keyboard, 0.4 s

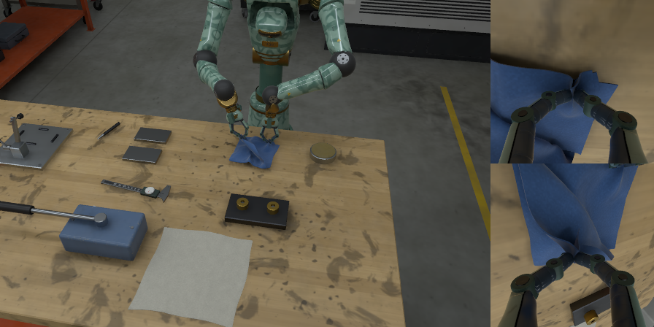R -9 879 1120, 33 91 -24, 91 -37 -16, 0, tips 0 -4 95, 0 6 95. L 85 933 1163, -3 98 -17, 98 0 -17, 0, tips 0 6 95, 0 -5 94. Camera 1829, 0 67 75, 100 0 0

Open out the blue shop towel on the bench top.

L> d1 f4
